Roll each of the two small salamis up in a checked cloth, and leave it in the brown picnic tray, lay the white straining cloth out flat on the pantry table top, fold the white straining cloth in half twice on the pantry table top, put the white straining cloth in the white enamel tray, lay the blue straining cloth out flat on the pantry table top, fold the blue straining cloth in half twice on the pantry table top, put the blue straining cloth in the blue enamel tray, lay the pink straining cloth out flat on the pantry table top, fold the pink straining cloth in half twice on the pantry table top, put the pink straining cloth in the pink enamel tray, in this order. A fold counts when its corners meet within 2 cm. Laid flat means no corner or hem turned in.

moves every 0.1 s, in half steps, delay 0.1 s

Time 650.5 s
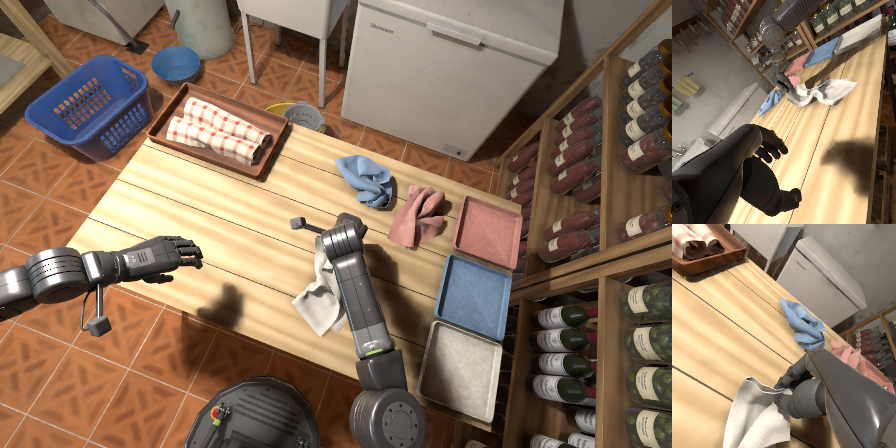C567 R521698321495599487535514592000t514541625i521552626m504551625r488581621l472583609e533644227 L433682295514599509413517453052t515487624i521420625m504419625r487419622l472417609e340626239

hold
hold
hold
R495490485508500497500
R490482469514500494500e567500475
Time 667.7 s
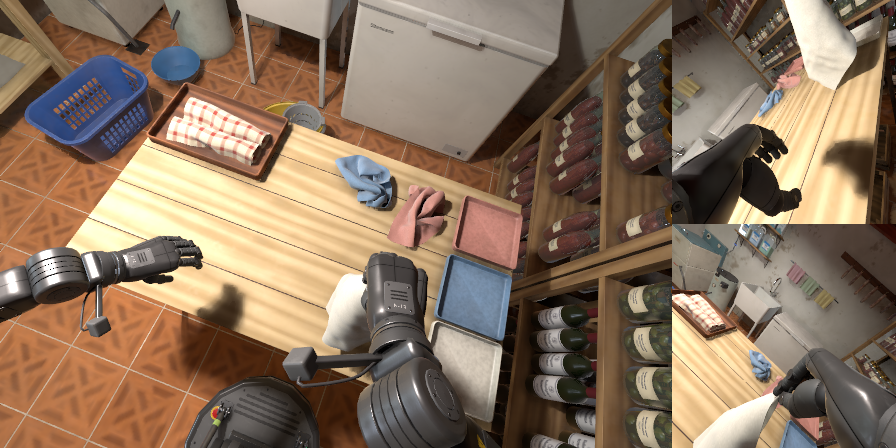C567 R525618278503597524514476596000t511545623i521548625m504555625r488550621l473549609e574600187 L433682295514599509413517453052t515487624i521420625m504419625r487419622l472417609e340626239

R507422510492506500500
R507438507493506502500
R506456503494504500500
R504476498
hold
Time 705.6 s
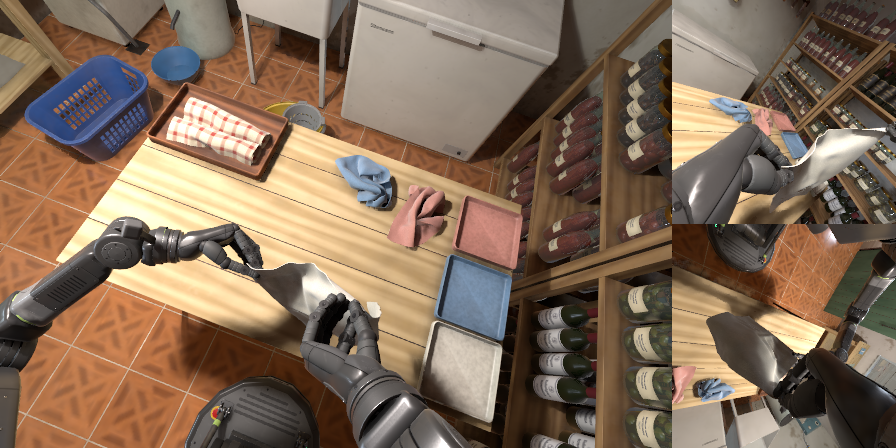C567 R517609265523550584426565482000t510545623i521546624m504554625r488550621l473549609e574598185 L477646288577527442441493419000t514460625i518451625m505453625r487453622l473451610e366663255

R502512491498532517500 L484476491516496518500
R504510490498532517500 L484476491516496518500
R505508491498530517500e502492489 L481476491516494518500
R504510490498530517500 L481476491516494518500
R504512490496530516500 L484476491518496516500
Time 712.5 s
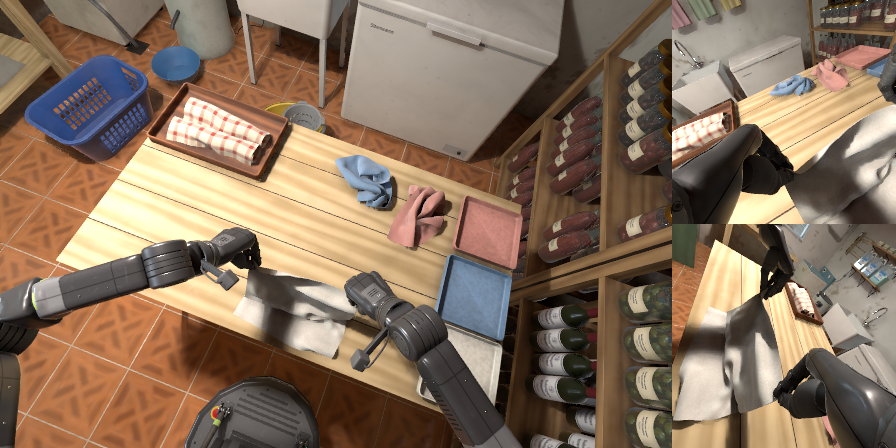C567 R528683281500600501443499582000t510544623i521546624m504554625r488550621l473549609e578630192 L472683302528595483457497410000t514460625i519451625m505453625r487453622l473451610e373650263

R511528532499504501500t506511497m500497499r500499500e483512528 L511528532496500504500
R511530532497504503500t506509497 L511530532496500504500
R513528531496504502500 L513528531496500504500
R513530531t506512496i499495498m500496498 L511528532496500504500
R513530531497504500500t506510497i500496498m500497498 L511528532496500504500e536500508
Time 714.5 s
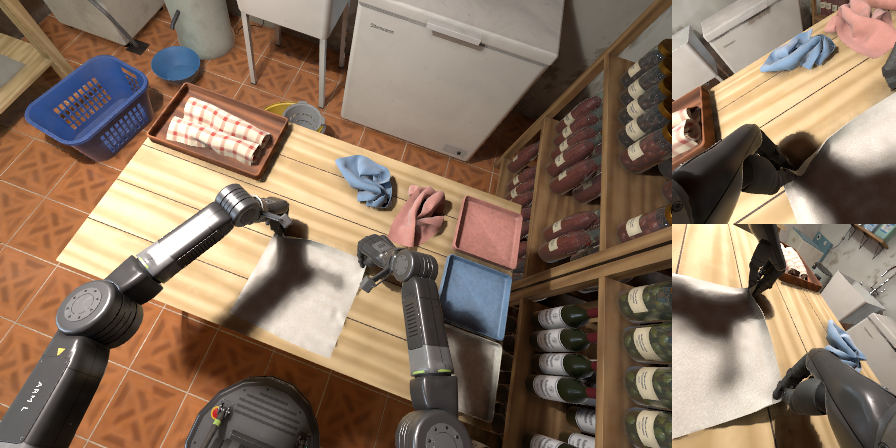C567 R539709310496599490454507588000t511553621i521543623m504558627r488549621l473548609e551646218 L483709331510595469458476413000t514460625i519451625m505453625r487453622l473451610e413653268

hold
hold
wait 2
R499498499t505498501i500501501m501495498r500501500l499502500 Lt503479491i501510496m500504498r500498500l499498500
R500500500t505488503i501510503m501500498r499508500l497508501 Lt502493496i501500499m499494499r500492500l498491501
Rt505479504i501515502m500507499r500510500l499516500 L500498500t501508499i502487500m499485500r499480502l498480501
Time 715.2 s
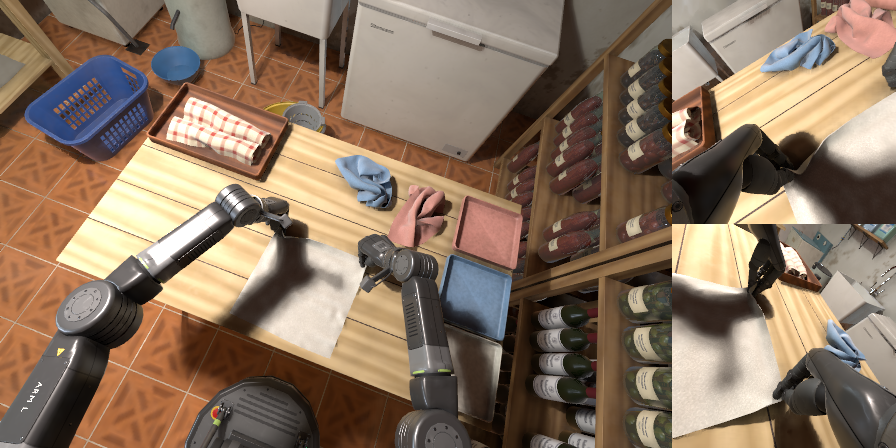C567 R539709310496599490454507588000t510552620i521543623m503558627r488549621l473549609e551646218 L483709331510595469458476412000t515460625i520450626m505453625r487452622l472450610e413653268

Rt505476504i502520502m500508499r500514501l499515500 Lt500513500i501484501r500486500l500485500
R500498497t506473505i501524503m501506500r500510500l501509500 Lt501516501i501484500m500484501r501492499
Rt508468507i500530504m501502500r500507500l501506500 Lt500509501i500492500m500492501r501496499l502496499
Rt510470505i499526502 Lt500503500i500498499m500496500
Rt501495501i499505501 L499498499t500499500i500501500r500497500
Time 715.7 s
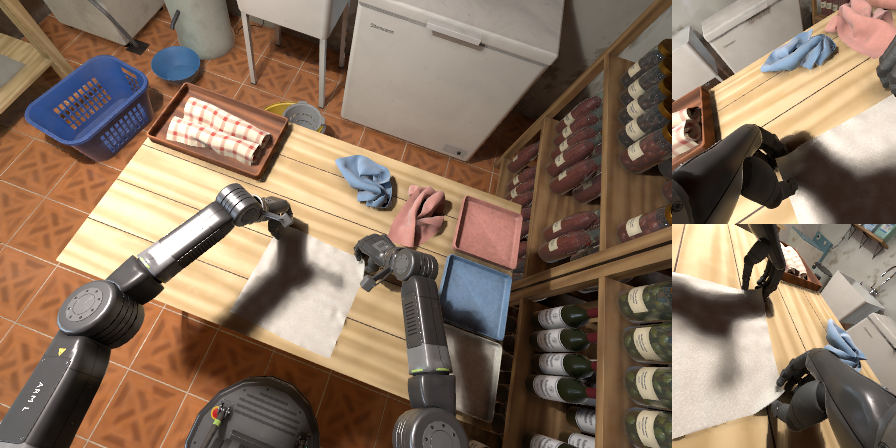C567 R539709310496599490454507588027t516525625i521567625m504565626r488565622l472566610e550647219 L483709332510595469458476412026t515474625i521432626m504433626r488435622l472432610e413653268

Rt498506500i500496501
Ri501492501
hold
Rt499503500
Ri500499500
R506496497503502500500 L500498503504500501500
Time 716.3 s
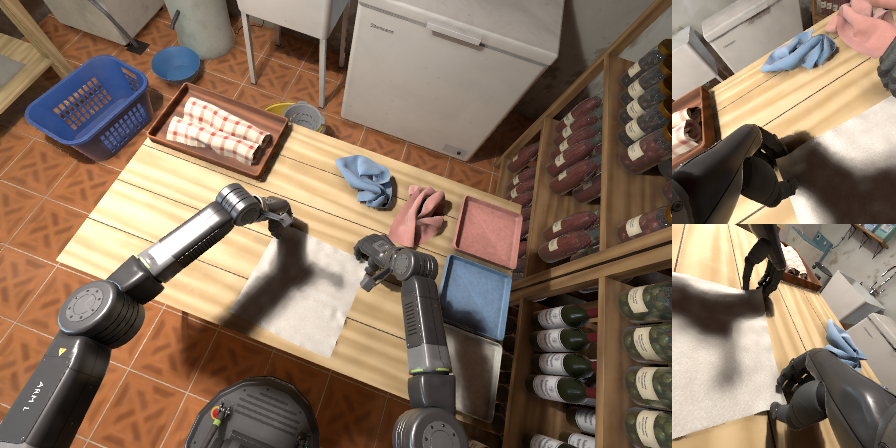C567 R539709310496599490454507588023t515527625i521566626m504565626r488566622l473568610e550647219 L483709332510595469458476412024t515473625i521433626m504434625r488433622l473431610e413653268

R511494497506504497500 L500498511510502504500
R520490496508506497500 L501498520514502505500
R522486496510508495500 L502498524519502506500
R522484496510510495500 L502498527520502505500
R520482496510512495500e528482482 L502496527521502503500
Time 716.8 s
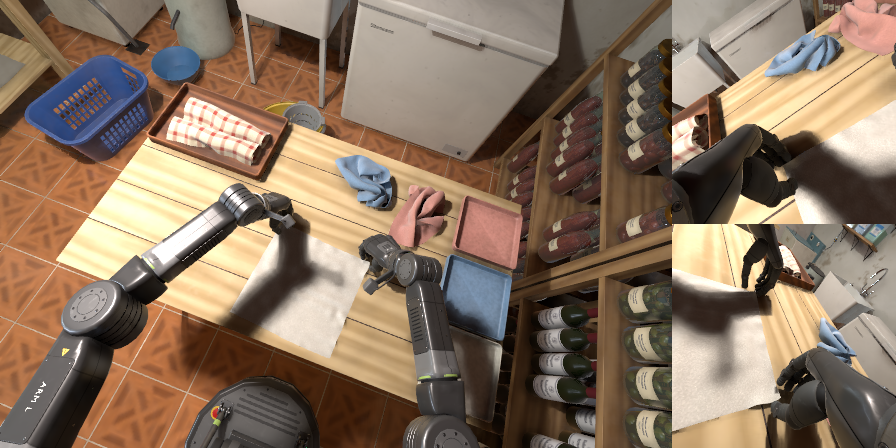C567 R543708310498600495458504590022t515528625i521565626m504565626r488566622l473568610e555646215 L483709336506597478458482411024t515473625i521434626m504434625r488433622l473431610e415652267

R514478497508514497500 L501488523520502502500
R510474495508514500500 L502480515520500502500
R504476493507514501500 L500472508517500502500
R504474493506516503500 L500466503516500501500
R501472493506516503500 L499462501516500501500e480484506
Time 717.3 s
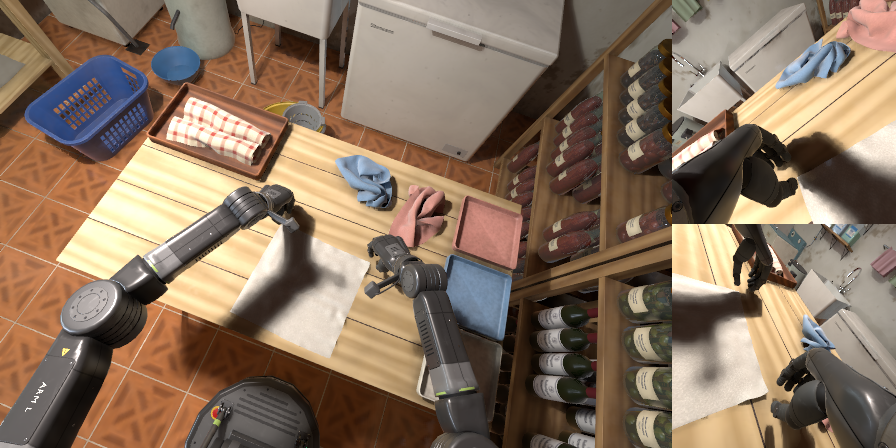C567 R547703310499600502468498595022t515528625i521565626m504565626r488566622l473568610e563641210 L484706342504600494457496410024t515473625i521434626m504434625r488433622l473431610e415651268

R501472493506516503500 L499466501514500502500
R501478493504512501500 L499472501511500502500
R500486494503508500500 L499480499509500502500
R498492496 L499488499
L499494499
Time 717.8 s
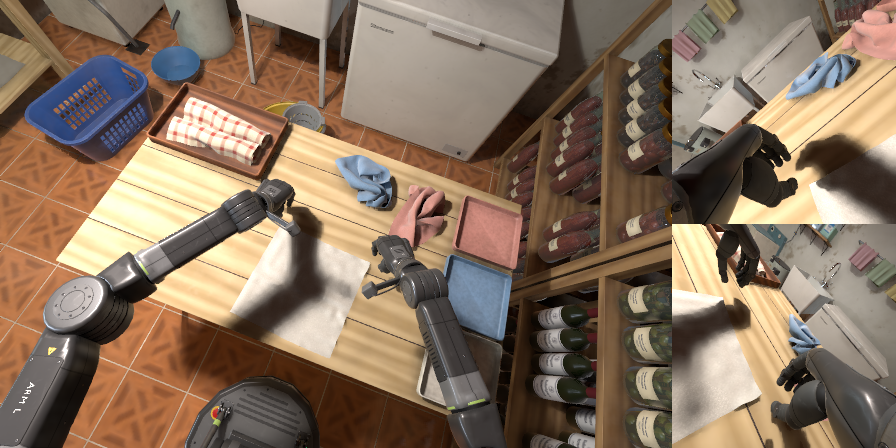C567 R547698309499600506480493598022t515528625i521565626m504565626r488566622l473568610e567637207 L484699344502600506457506410024t515473625i521434626m504434625r488433622l473431610e411648269

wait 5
R499496499
hold
hold
hold
R488498486500508500500t500496500i500503500m500503500r500503500l500503500 L494498480t500503500i500497500m500497500r500497500l500497500
R478500471500514500500i500504500m500504500r500504500l500504500 L487498464
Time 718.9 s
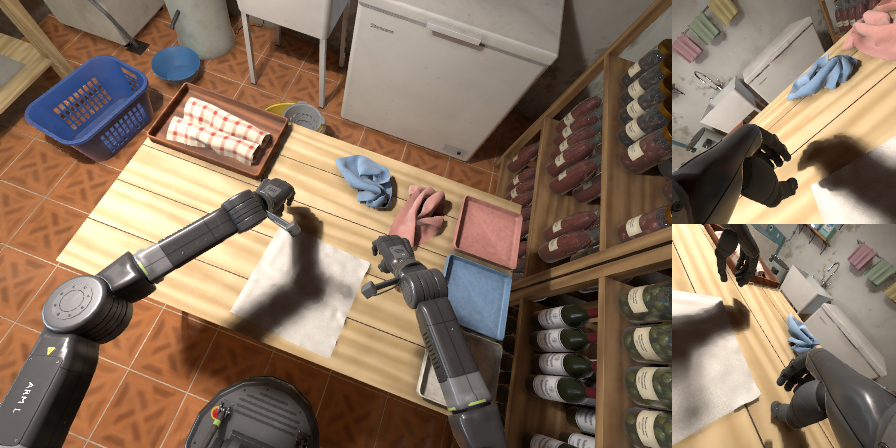C567 R547698309499600507480493598022t515528625i521565626m504565626r488566622l473568610e567636207 L484699344502600506457506410024t515473625i521434626m504434625r488433622l473431610e410648269

R467498456499520501500e518466481 L481498444497500500500
R464498448497524500500 L476498434
R461498448497526500500 L476500429496500502500
R461502448496526502500 L476502429e452500496
R461502448496526502500 L479500429496498502500
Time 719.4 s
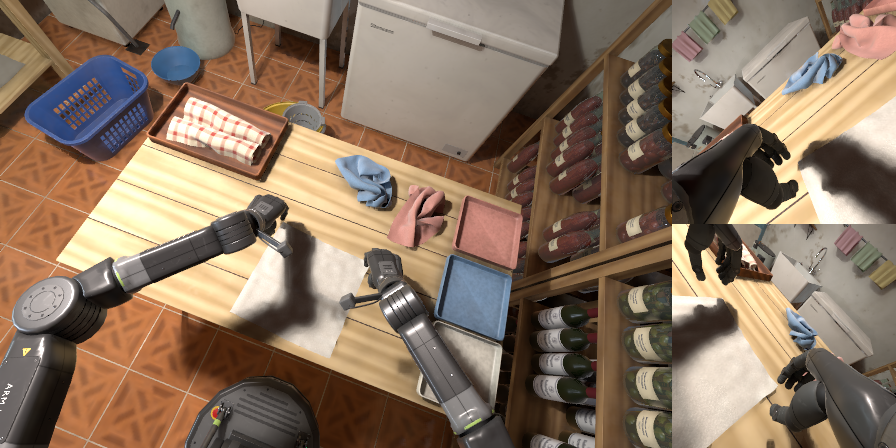C567 R540698299500600506498494600030t515525625i521569626m504569626r488570622l473572610e571629202 L479699330501600505457505410030t515476625i521431626m504431625r488430622l473428610e398650269

R461502445494528500500 L477498430496498502500
R458500445494528500500 L477498427
R458500445496526502500 L477500430496500502500
R458502445497526500500e495494506 L476502429494500503500
R461504445497526500500 L477502430
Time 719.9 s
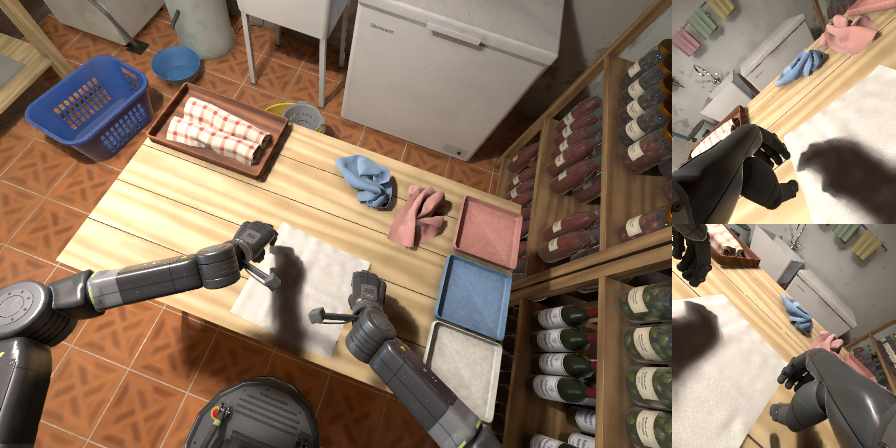C567 R530699286500600502521498598030t515525625i521569626m504569626r488570622l473572610e572628200 L474699313500600503458503409030t515476625i521431626m504431625r488430622l473428610e386650267

R461510448497522500500 L479508431
R464522448496520502500 L480522433
R466532452497516500500 L482532440e480512492
R469538457499512499500e488520516 L485538448497500500500
R480538471 L490534469
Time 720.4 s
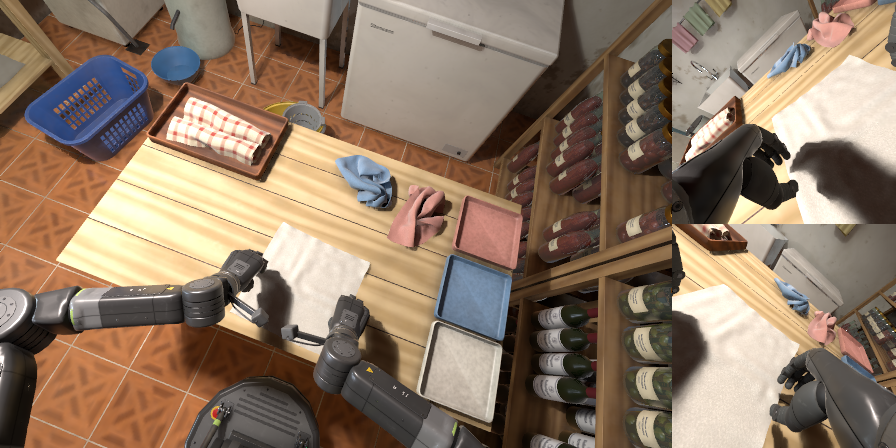C567 R520703273500600501540500592030t515525625i521569626m504569626r488570622l473572610e571630203 L468703296499600501458501409030t515476625i521431626m504431625r488430622l473428610e379653264

R491526486 L495528485
R498516496 L500516494
hold
hold
hold
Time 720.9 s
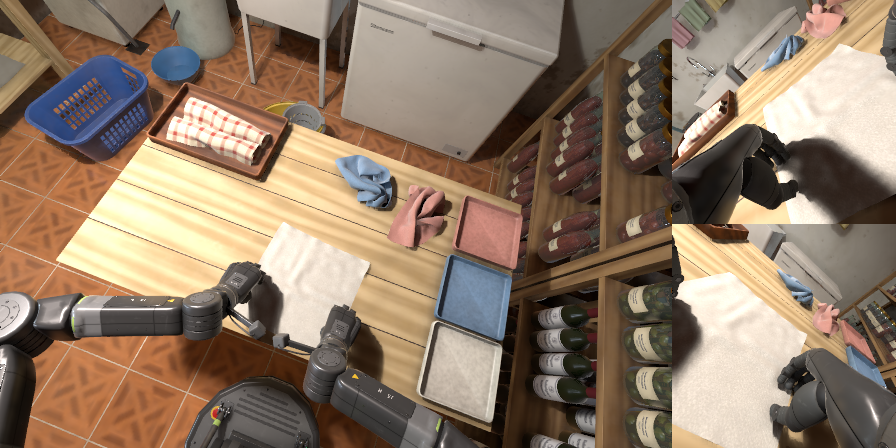C567 R518709269500600500542500591030t515524625i521569626m504569626r488570622l473572610e569634204 L467710292500600500458500409030t515476625i521431626m504431625r488430622l473428610e377655263

hold
hold
R501498499
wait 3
R500502497 L499502499
R501506496 L499506499
R501510496 L499508499
R500508497 L501508499
R500504497
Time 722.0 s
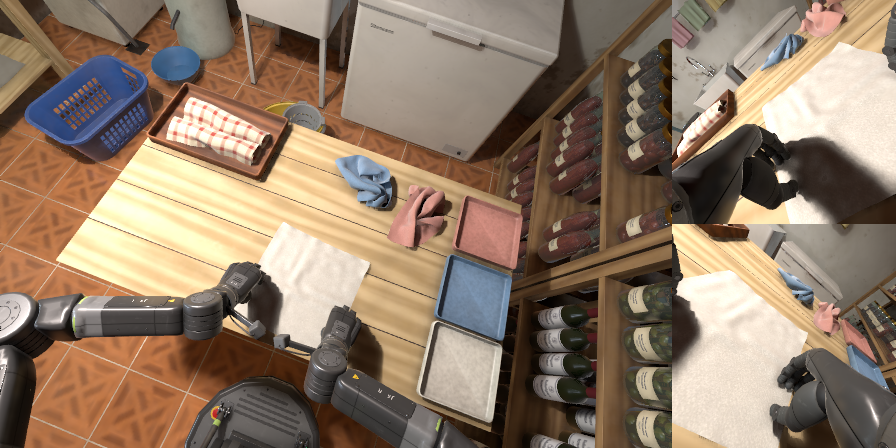C567 R518711269500600500542500591030t515524625i521569626m504569626r488570622l473572610e569634204 L467711292499600500458500409030t515476625i521431626m504431625r488430622l473428610e377656263

Rt501500499 L500502497
hold
hold
Rm500501500
R500500494 L498502493
R497500489m499501500 L497502486500498500500
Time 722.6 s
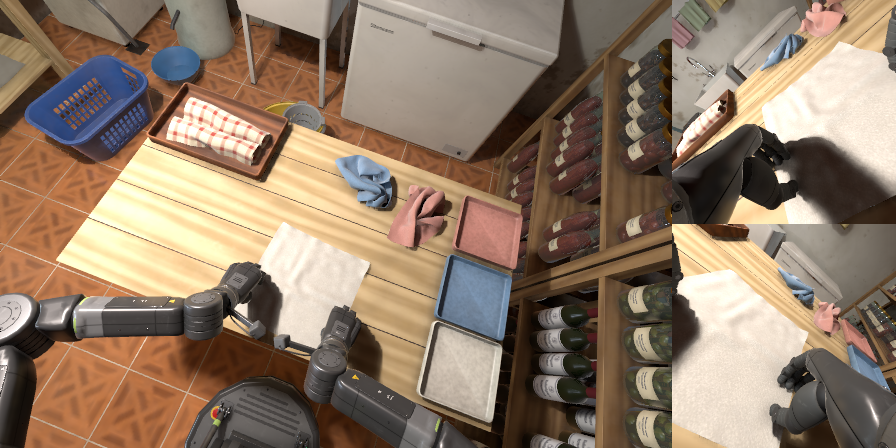C567 R518711269500600500542500591030t515524624i521569626m504569625r488570622l473572610e569635204 L467711292500600500458500409030t515476625i521431625m504431625r488430622l473428610e378656263

R495500482499498501500 L493502478
R493500475499496501500 L490502469499496501500
R493500472500496500500 L489502465
R493500472500496500500i499499499 L490502464499496501500m501500501
R492500471e505496494 L489502465500496500500
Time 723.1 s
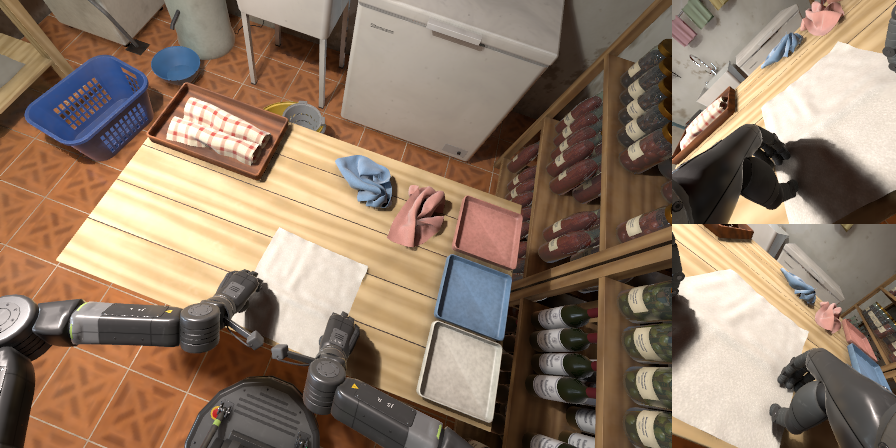C567 R517711264500600500540500592030t515524624i521570626m503570625r488570622l473572610e571635203 L465711286500600500460500408030t515475624i521430626m504431625r488430622l473428610e376657262

R493502472500496500500m501500500 L489500465500494500500i499501499m501500500
R493500472500496500500 L489500465
R493500472499496501500t500502500r500496500l500496500 L490500466499496501500
R495500476t500506499i500498500m500498500r500495500l500495500 L492500471i501500501
R495500482500498500500t500510498i500496499m500497499 L495500476499498501500m499500500
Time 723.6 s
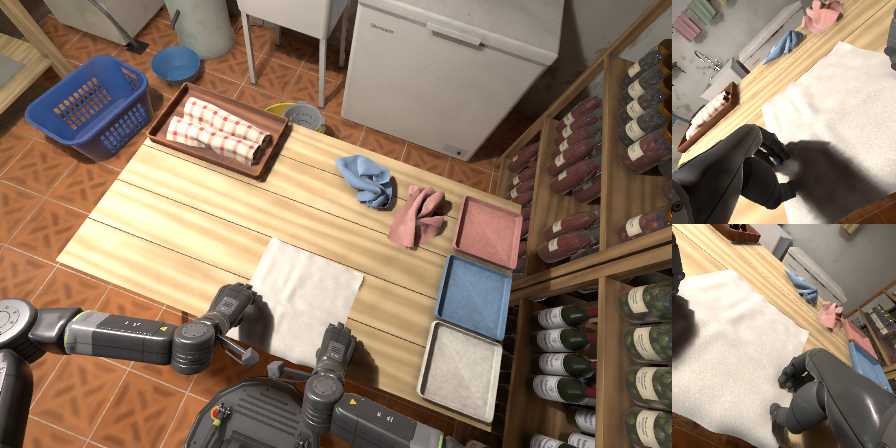C567 R515711258500600500537500593029t515526624i520569625m504570625r488568622l473570610e572635201 L463711278499600500464500407029t515475624i520431625m505430625r488430622l473428610e375659261

R497500489 L497500486t500501500
R498500493t500503500i501498500m500498500r500498500l500498500
Rt500498501i501501501 L498500496500500500500
Rt500496501r500498500l500498500 Li500500499e501494501
Ri500500501r500498500l500498500
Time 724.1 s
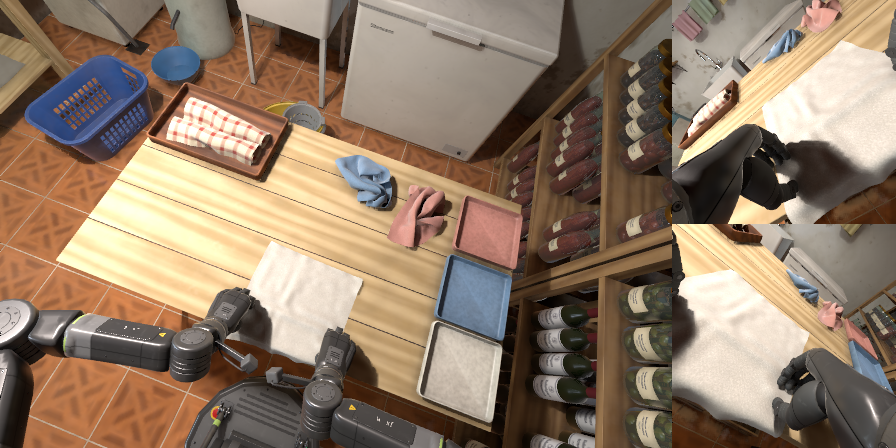C567 R514711256500600500536500593018t515533623i521566625m504567624r488564622l473566610e573635200 L462711276499600500465500406030t515476624i521431626m504430625r488430622l473428610e375659260

L500500497
hold
Rt500498501i500501500r500499500l500499500
hold
hold
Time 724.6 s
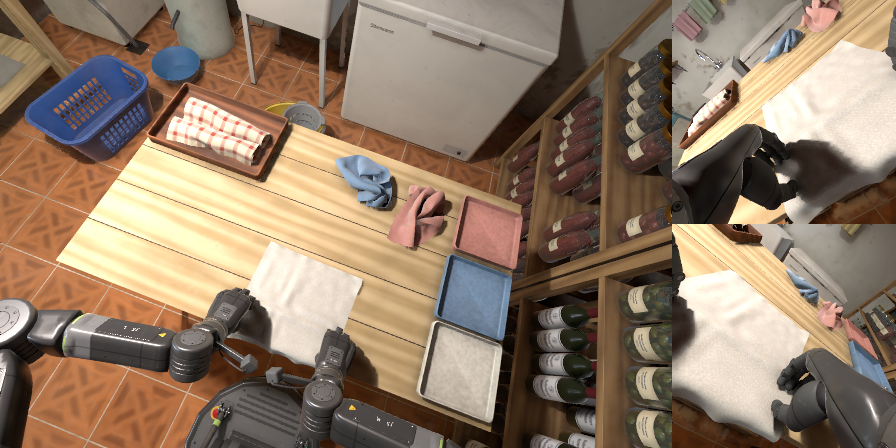C567 R514711256500600500536500593021t515530624i521566625m504567625r488561622l473563610e573635200 L462711276499600500465500406030t515476624i521431625m504430625r488430622l473428610e375659261

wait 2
R500488497504500498500 L498486496504500498500t500505500i500495500m500495500r500496500l500495500
R498474493508500497500t500496500i500503500m500502500r500504500l499504500 L498474493508500497500t500506500m500494500r500495500
R498466487517500494500t500492500i500506500m500506500r500510500l499510500 L495466487517500494500
R496468480522500491500t500491500i500508500m500507500r500511500l500510500e501494499 L491468483524500492500t500502500m500499500
R493478475528500488500r500510500l500510500e499504504 L488478478528500490500
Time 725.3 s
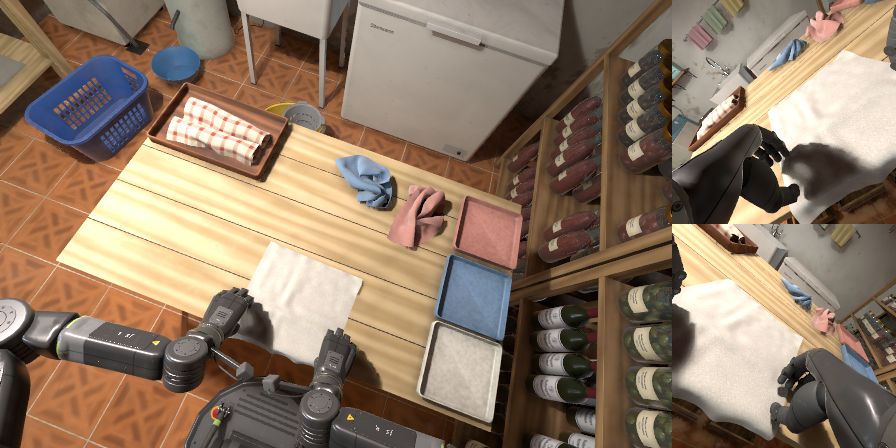C567 R514707255503600508536491593031t515524624i521570625m504570625r488568622l472570610e574634199 L462707274502600508465508407041t515481624i521426625m504425625r488425622l473424610e374658260

R491486475531500487500 L488488475531500487500
R490494472531500487500 L488494472531500487500
R492494471532500489500 L488494472532500489500
R492494471532500489500 L489494474532500489500e494524486
R492496471532500489500 L489494474532500489500e494524486
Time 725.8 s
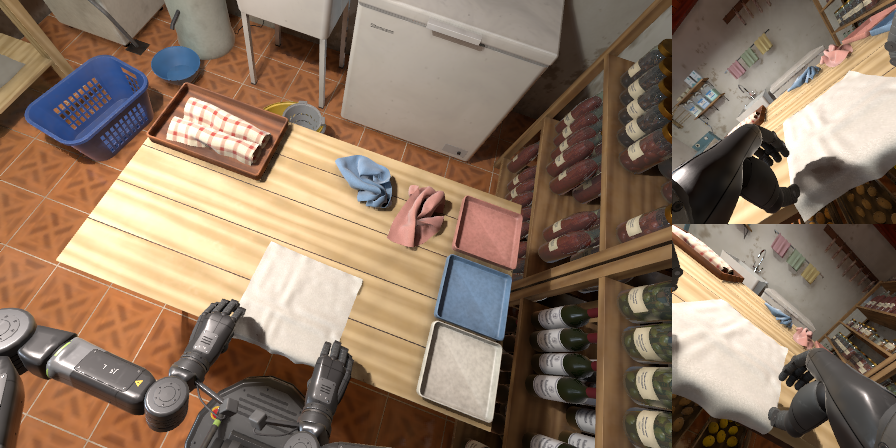C567 R513704249513593534533463587039t515520624i521575625m504574625r488575622l472577610e572639201 L459704269512593535467537413041t515481624i521426625m504426625r488425622l473423610e370663257

R490496472532500486500e479548514 L488494472532500489500e495526485
R492498473531500487500e482560505 L488496472532500489500
R492502473531500487500e486572492 L489500474532500489500
R492506473532500489500e494596465 L489506476531500487500
R493512475533500487500e498610441 L489514476532500486500
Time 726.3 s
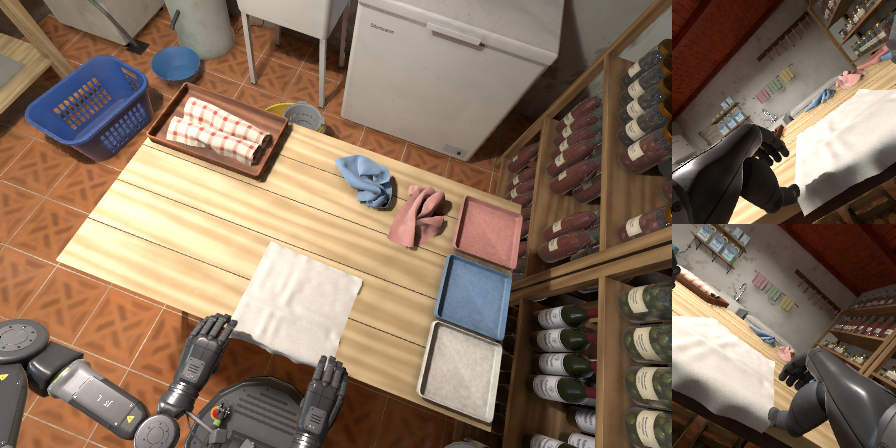C567 R511702243522578559528437573040t515520624i521575625m504574625r488575622l472577610e567653202 L456702263521578559472563427041t515481624i521426625m504426625r488425622l473423610e369670253

R496522472532502486500e497606432 L491522475533502487500e494542468
R496526472532500486500e491588440 L491522475532500489500e490546458
R493526475533500487500e487572447 L488524475532500489500e488548454
R492526476533500487500e484562453 L488524478532500489500e490544455
R493526478532500489500e481556455 L489526479532502489500e493540455
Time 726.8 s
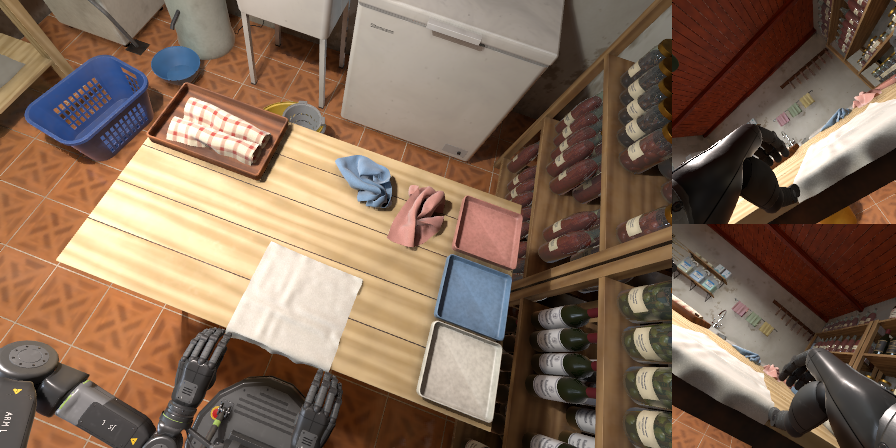C567 R509707237530555578520417551040t515520624i521575625m504574625r488575622l472577610e566677188 L453707258528556578480583448040t515481624i521426625m504426625r488425622l473423610e367680244

R493532478531500487500e480552457 L491528481531500487500e497540456
R495534482528500488500e479546461 L492532482529500489500e501538457
R495532487521500492500e482536470 L495532487522500491500e503530465
R498524493514498497500e488522478 L498524496513500495500e503520476
L500514500506500497500
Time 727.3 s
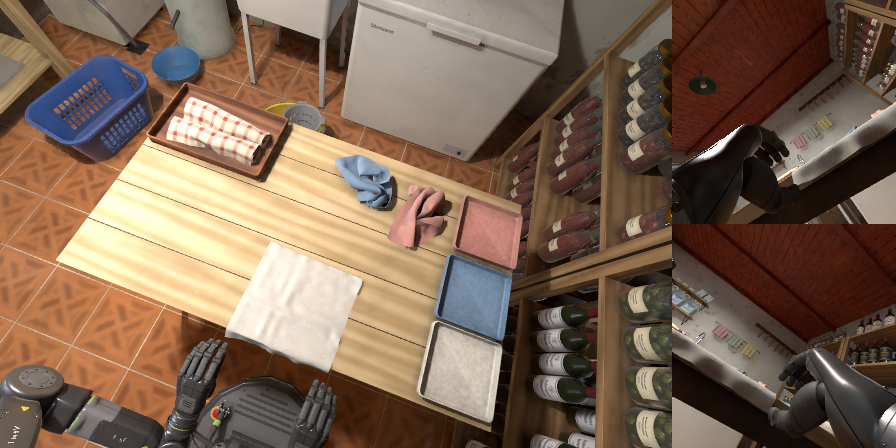C567 R508714233534533588512406531040t515520624i521575625m504574625r488575622l472577610e560689178 L451714254533533589488595470040t515481624i521426625m504426625r488425622l473423610e366690233

R501504501501500499500
hold
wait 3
L501500501
R503502503 L503500503
L503500503
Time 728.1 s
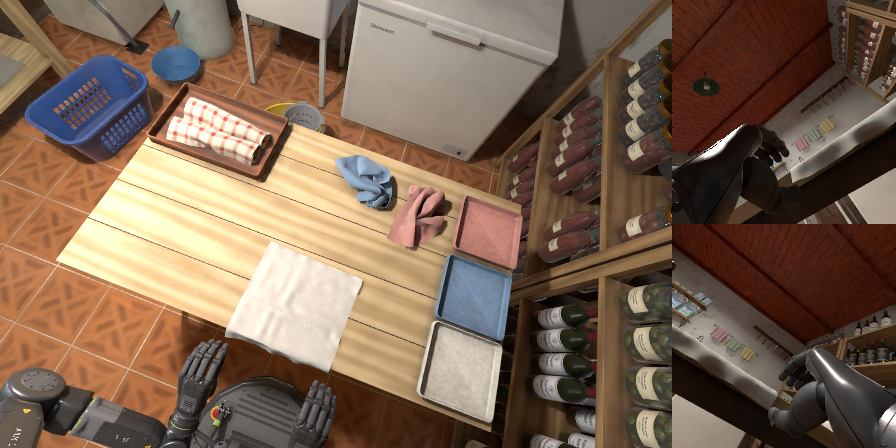C567 R508715233534531589511405529040t515520624i521575625m504574625r488575622l472577610e559690177 L451715254533531589489595471040t515481624i521426625m504426625r488425622l473423610e367691232

hold
hold
R500498511497500500500t500497500i500502500m500503500r500502500l500502500
R502498521494500503500i500503500r500503500l500503500e504500493
R506498532492500503500e506500484
R507498537490500505500r500501500e508502480
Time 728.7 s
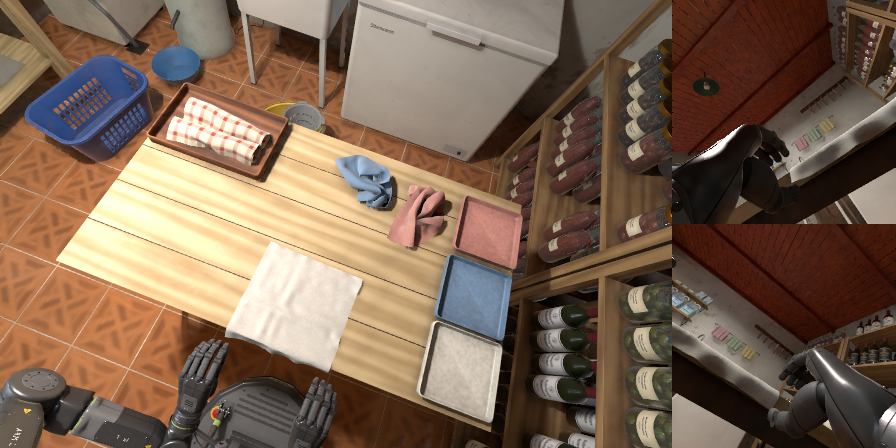C567 R508715235534533588512406531043t515518624i521576625m504576625r488577622l472579610e560690177 L452715254533531589489595471040t515481624i521426625m504426625r488425622l473423610e367691232

R511500538e506502481
R513504536e504506481
R514508532e499508483
R511510529e497506492
R506514517
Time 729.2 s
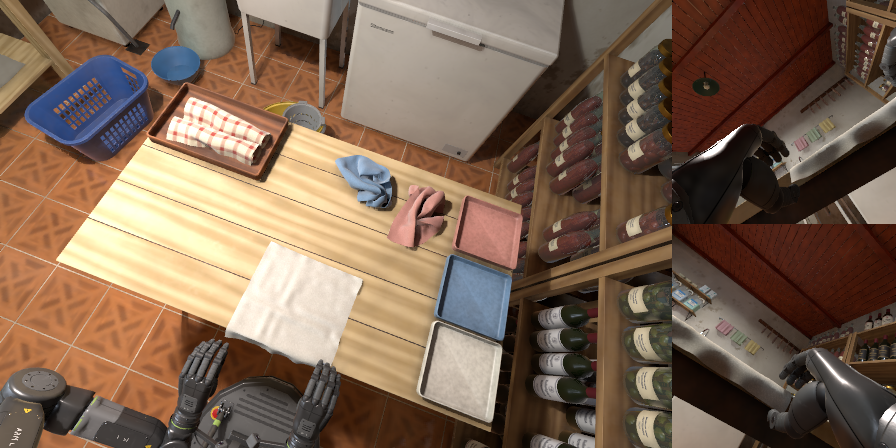C567 R511716244533537587514407535045t515517624i521577625m504577625r488578622l472580610e561691172 L452715254533531589489595471040t515481624i521426625m504426625r488425622l473423610e367692232

R502514507
hold
hold
hold
hold
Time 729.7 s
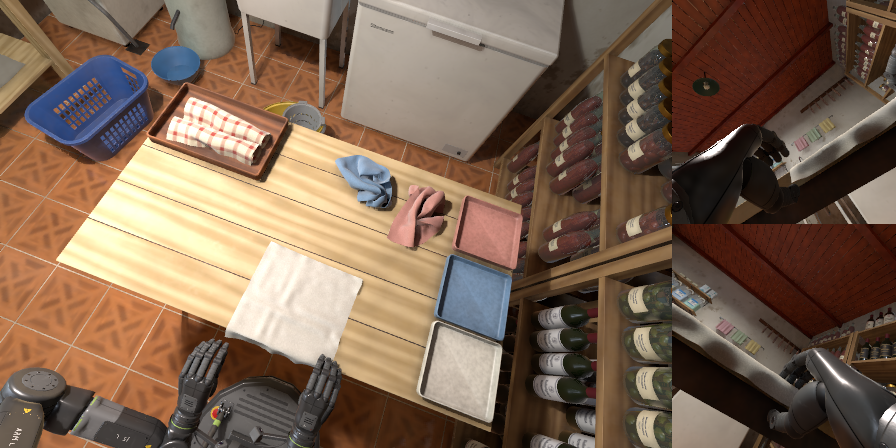C567 R511719246533537587514407535045t515517624i521577625m504577625r488578622l472580610e560692172 L452715254533531589489595471040t515481624i521426625m504426625r488425622l473423610e367691232

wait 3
R503500506
R505502510
R506500514
R505500515
hold
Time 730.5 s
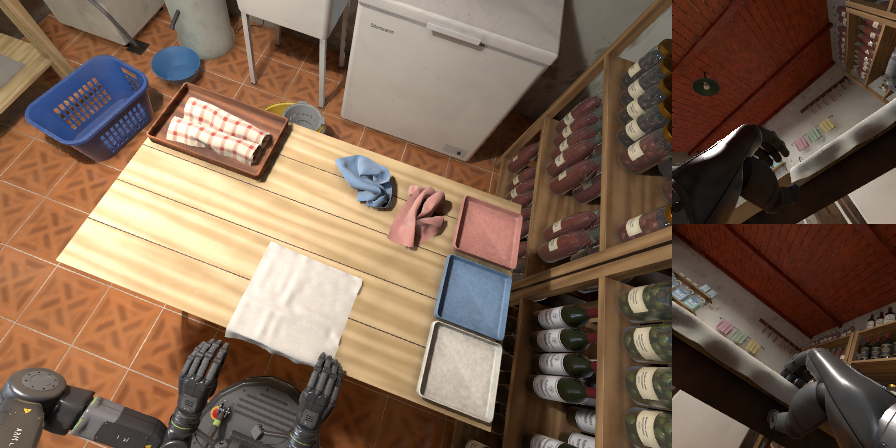C567 R512719248533537587514407535045t515517624i521577625m504577625r488578622l472580610e560692172 L452715254533531589489595471040t515481624i521426625m504426625r488425622l473423610e367691232

hold
hold
hold
hold
hold
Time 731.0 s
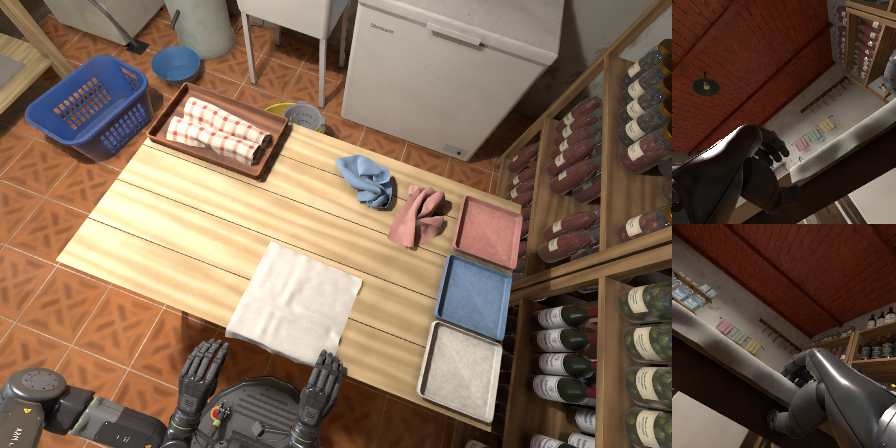C567 R512719249533537587514407535045t515517624i521577625m504577625r488578622l472580610e560692172 L452715254533531589489595471040t515481624i521426625m504426625r488425622l473423610e367691232

R501498501
hold
L501500501
R500496500 L503502508
R501494499 L505502515e494502495
R503490497501500499500 L507504522e491504489
R504490496504500498500 L507504528e495502493
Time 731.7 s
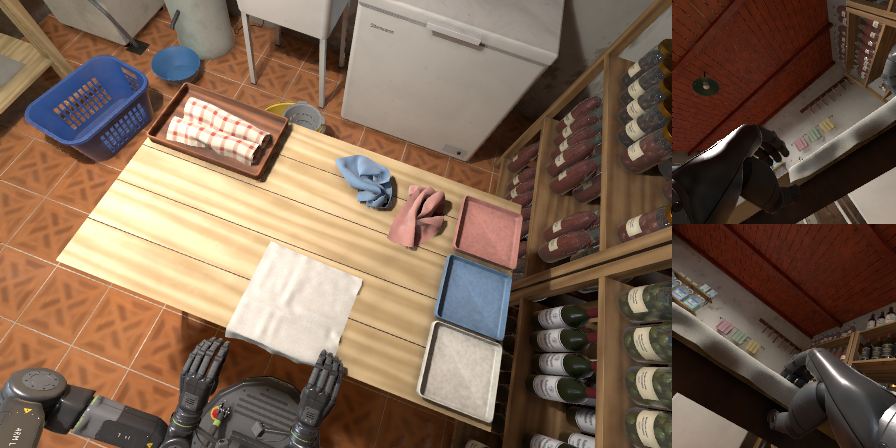C567 R512718249533537587514407535045t515517624i521577625m504577625r488578622l472580610e560692172 L452716256533531589489595471040t515481624i521426625m504426625r488425622l473423610e367692232

R501492493504500498500 L508502529
R501496490504500498500e498506487 L511500529
R502498489506500497500e498510482 L511500529
R502498489506500497500e498508482 L512498528
R500498492504500498500e498506487 L509498522
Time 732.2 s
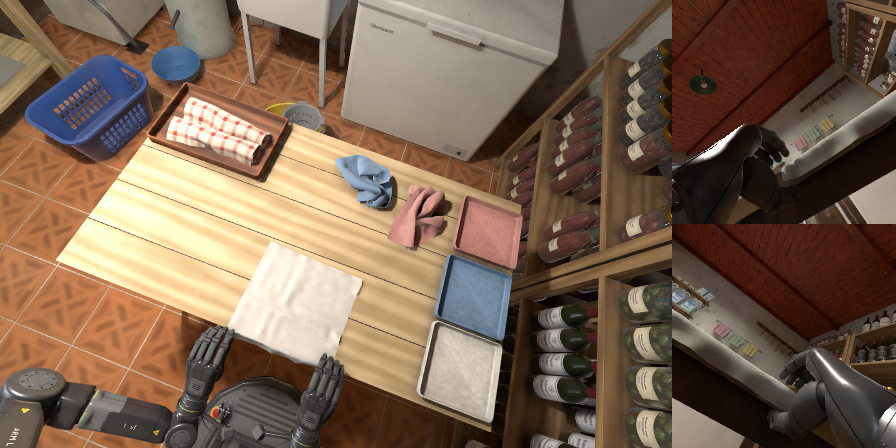C567 R513717247534533588512406531045t515517624i521577625m504577625r488578622l472580610e561692170 L454716263533531589489595471040t515481624i521426625m504426625r488425622l473423610e367692232

R500496494503500500500 L506498514
L502500507
Lt500499500
hold
L501498501
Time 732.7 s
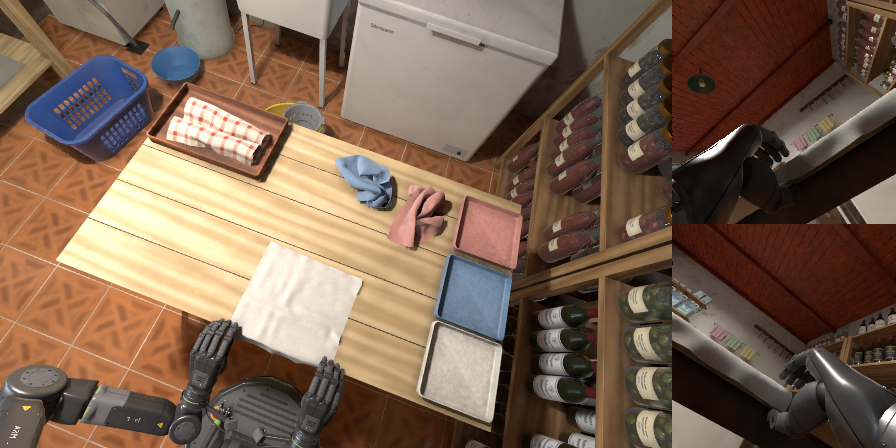C567 R513716245534531589511405529045t515517624i521577625m504577625r488578622l472580610e561693168 L456716266533531589489595471041t515482624i521426625m504426625r488425622l473423610e368691233

R501500501
R501498501 Lt500498500
R500496500 L501496501
R500492500 L500492500
R500490497 L500490500
R500490497 L501490499t501496499
R500490494 L501490499
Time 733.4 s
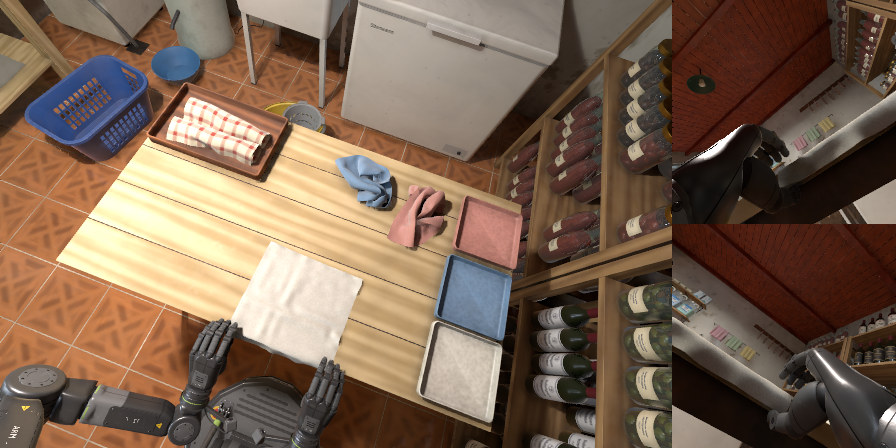C567 R513715245534531589511405529046t515516624i521577625m504577625r488578622l472580610e561693168 L456715266533531589489595471042t515483625i521426625m504426625r488425622l473423610e367691233

R498492493 L500492500t501495499
R498492493 L500492500
R497492494 L500490500
R498490493 L500488497
R498490493 L501490499t500497500
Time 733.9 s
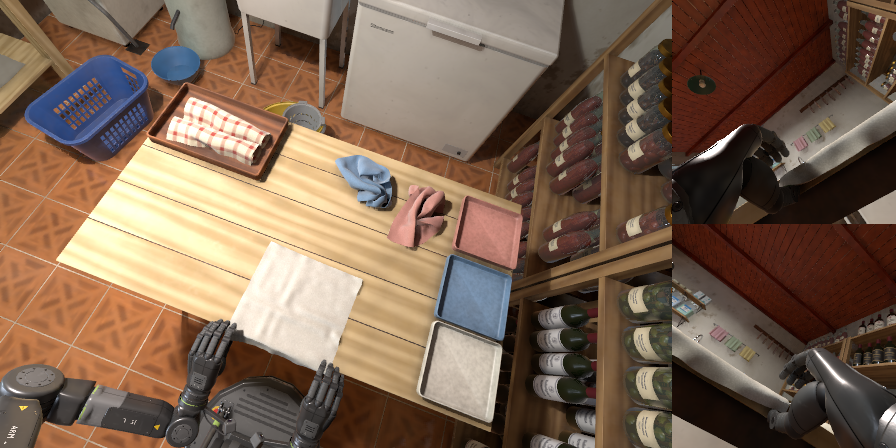C567 R512713243534531589511405529046t515516624i521577625m504577625r488578622l472580610e562692167 L455713265533531589489595471039t516480624i521426625m504426625r488425622l473423610e367690233

R498490496 L501490499t499499500
R499492499 L500492500t499502500
R499494499 L500494500
R500496500 L500496500
hold
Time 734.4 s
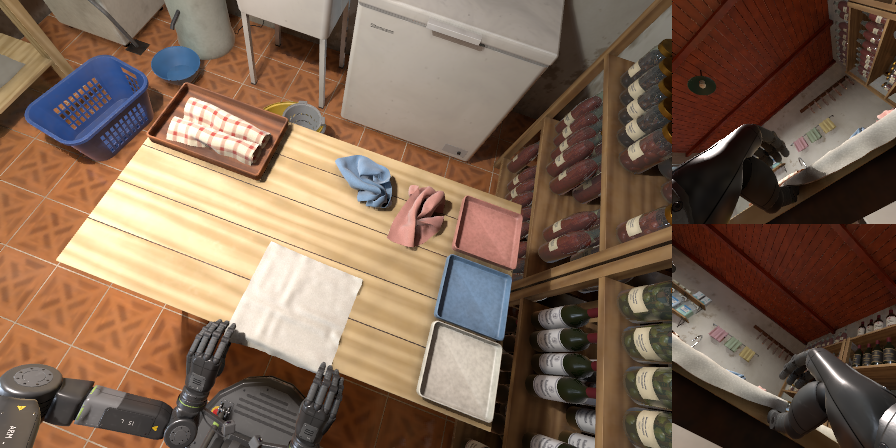C567 R512711242534531589511405529046t515516624i521577625m504577625r488578622l472580610e562692167 L455711265533531589489595471039t515480624i521426625m504426625r488425622l473423610e366690234

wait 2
R500496500
R500492497
R500490497
R500490497e500502492
R500488500e499504486
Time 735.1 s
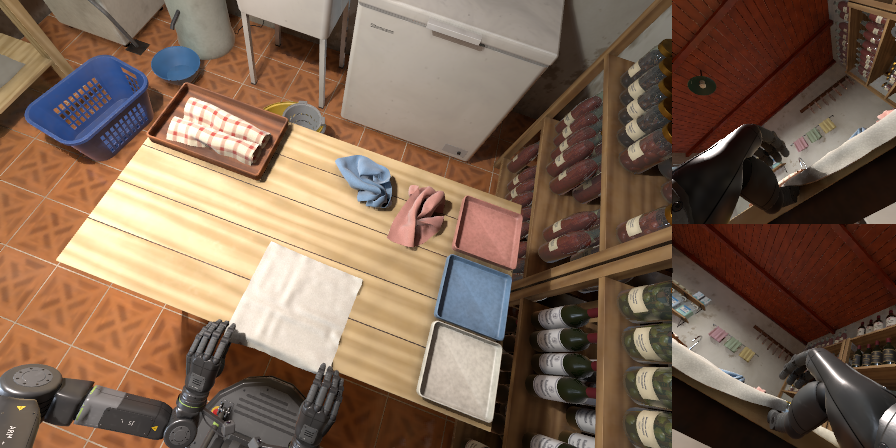C567 R512710242534531589511405529046t515516624i521577625m504577625r488578622l472580610e563692166 L455711265533531589489595471039t515480624i521426625m504426625r488425622l473423610e366690234

R501488501e499504486
R503490506
R503494508
R505498513
R505500513
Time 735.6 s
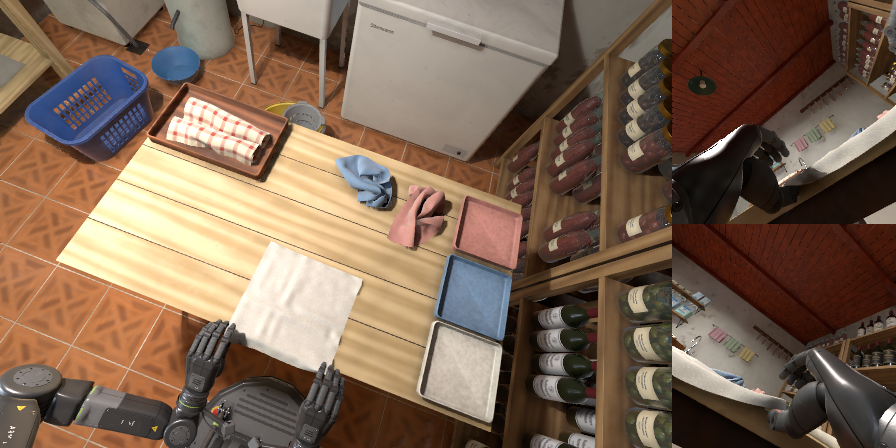C567 R512708243534531589511405529046t515516624i521577625m504577625r488578622l472580610e563692164 L455711265533531589489595471039t515480624i521426625m504426625r488425622l473423610e366690234

R505500510
R502498507
R502498504
hold
hold
hold
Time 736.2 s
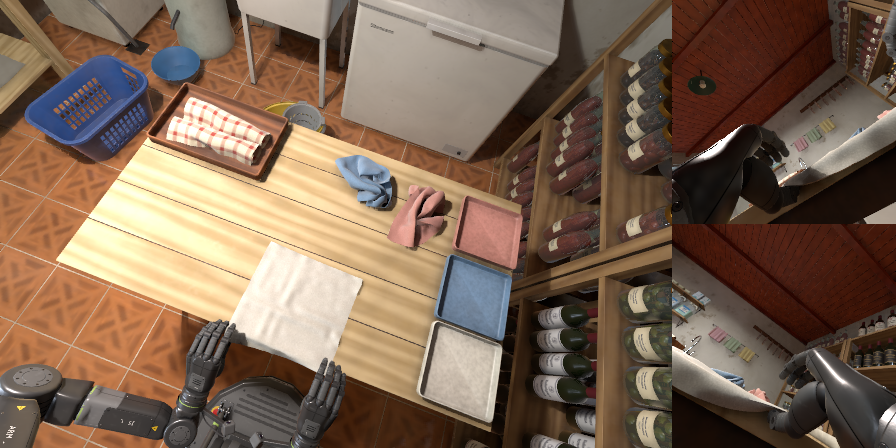C567 R513708244534531589511405529046t515516624i521577625m504577625r488578622l472580610e563692165 L455711265533531589489595471039t515480624i521426625m504426625r488425622l473423610e366690234

R498502496 L500500500t500498500i500501500m500503500r500503500l499501500
R497504492 Lt500496500i500503500m500505500r500505500l499503500
R495508487 L500502500r500505500l500504500
R494510486 L500504500i500504500m500505500r500505500l500504500
R491514489 Lt500497500m500505500r500505500l500505500
R491516495 L500502500i500503500m500505500r500505500l500504500
